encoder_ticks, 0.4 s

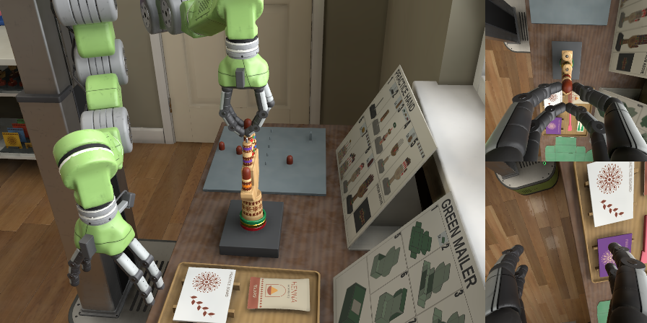R joints 72 -16 60 73 107 162 47, 200 -564 134, 0 1 -100, 98 -20 -1, 126, tips 18 -74 147, 18 74 147, -18 74 147, -18 -74 147. L joints -57 45 47 22 117 151 -6, 400 -287 298, 0 0 -100, 100 0 0, 13, tips 19 15 146, 18 -13 147, -18 -6 146, -18 6 145. Torso joints 670. Base. Camera 533 -1164 771, -14 84 -53, 99 13 -5
2866,1868,2736,2874,3269,3894,2584,126,18,-74,147,18,74,147,-18,74,147,-18,-74,147,1405,2557,2586,2300,3381,3769,1975,13,19,15,146,18,-13,147,-18,-6,146,-18,6,145,670,0,0,2048

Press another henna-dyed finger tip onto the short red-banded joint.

2866,1869,2735,2873,3269,3894,2584,126,18,-74,147,18,74,147,-18,74,147,-18,-74,147,1404,2549,2576,2315,3389,3761,1983,0,19,9,143,18,-4,143,-18,2,142,-18,-2,142,670,0,0,2048
